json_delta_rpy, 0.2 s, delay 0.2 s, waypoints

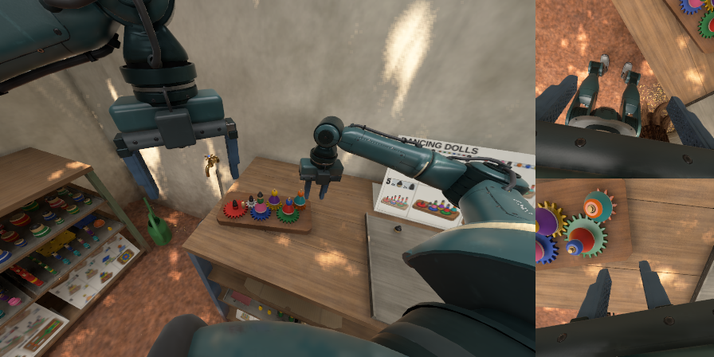R 428 -326 162, 1 1 -100, -42 -91 -1, 35. L 352 -14 377, 0 0 -100, 0 -100 0, 110. Base. Camera 108 -34 550, 72 -30 -62, -39 -92 0

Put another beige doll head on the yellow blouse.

{"right": {"position": {"x": -29.5, "y": -41.1, "z": -7.3}, "rotation": {"roll": 0.0, "pitch": 0.0, "yaw": -2.2}}, "left": {"position": {"x": 0.5, "y": 0.2, "z": 0.0}}, "base": {"forward": -0.6, "left": 0.2, "turn_left": 0.0}}
